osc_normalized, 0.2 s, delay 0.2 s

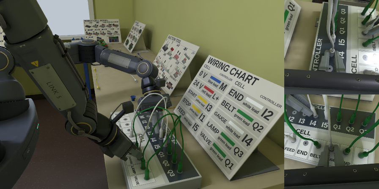R 491 -172 854, 61 20 -76, 30 -95 0, 11. L 596 -77 853, 3 -65 -76, -100 -4 0, 11. Base. Camera 387 -642 1267, 23 88 -42, 97 -25 0

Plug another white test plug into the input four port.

[0.004, -0.007, -0.023, 0.000, 0.000, 0.000, 1.00, -0.007, 0.002, -0.029, 0.000, 0.000, 0.000, 1.00, 0.000, 0.000, 0.000]
